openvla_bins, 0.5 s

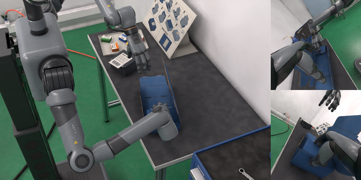R 103 129 1545, -1 35 94, -5 -94 35, 59, tips 17 8 123, 27 84 125, 6 84 124, -16 85 121. L 1 -124 1545, 3 71 71, -49 -61 63, 96, tips 17 13 122, 29 -106 123, 6 -107 124, -18 -107 121. Base. Camera 1271, -2 -71 -70

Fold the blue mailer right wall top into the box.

128 128 128 128 128 128 156 128 128 128 128 128 128 128 128 128 128 128 128 104 201 167 128 152 157 255 128 128 128 128 128 128 128 128 128 128 128 128 128 128 128
